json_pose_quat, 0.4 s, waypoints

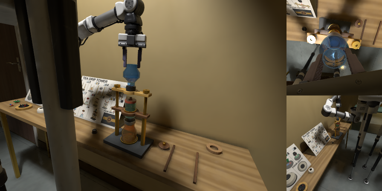R 486 -150 396, 0 0 -100, 18 -98 0, 49. Base. Camera -72 -369 432, 92 26 -28, 29 -96 6
{"arm": {"position": [0.486, -0.150, 0.396], "rotation": [0.001, 0.996, 0.090, 0.000], "gripper": 0.049}, "base": [0.000, 0.000, 0.000]}

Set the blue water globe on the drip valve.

{"arm": {"position": [0.486, -0.150, 0.391], "rotation": [0.002, 0.996, 0.090, 0.000], "gripper": 0.038}}
